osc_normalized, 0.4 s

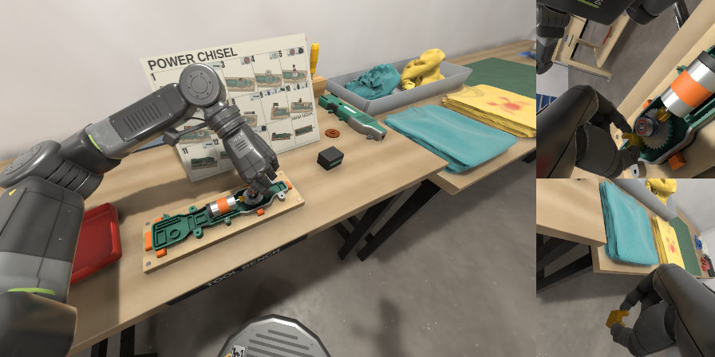R 420 -412 132, -2 -27 -96, 100 -8 0, 7, tips 16 32 124, 15 63 125, 7 45 63, -10 43 56, -22 42 51. L 429 90 57, 20 -30 -93, 80 59 -2, 7, tips 15 -31 124, 15 -62 125, 7 -45 63, -10 -43 56, -22 -41 51. Base. Head 11 37. Camera 176 16 377, 65 16 -75, 19 -98 -4

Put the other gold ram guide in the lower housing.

[0.000, 0.000, 0.000, 0.000, 0.000, 0.000, 1.00, 0.000, 0.000, 0.000, 0.000, 0.000, 0.000, 0.000, 0.000, 0.000, 0.000, 0.000, 0.000, 0.000, 0.000, 0.000, -0.004, -0.003, -0.026, 0.000, 0.000, 0.000, 1.00, 0.000, 0.000, 0.000, 0.000, 0.000, 0.000, 0.000, 0.000, 0.000, 0.000, 0.000, 0.000, 0.000, 0.000, 0.000, 0.000, 0.000, 0.000, 0.000, 0.000]
